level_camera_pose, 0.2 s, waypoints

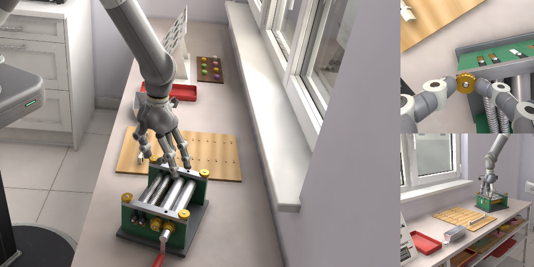R -60 709 959, 0 100 0, 85 0 -53, 22, tips 0 -26 176, 30 96 176, 0 20 178, -30 95 176. Base. Camera 858, 6 54 84, 99 -10 0
R485677490500600500585500447022t500500500i500500500m500500500r500500500 B500500500

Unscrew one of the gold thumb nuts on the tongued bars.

R485677490500600500600500497008t500512496m500484494r500501500
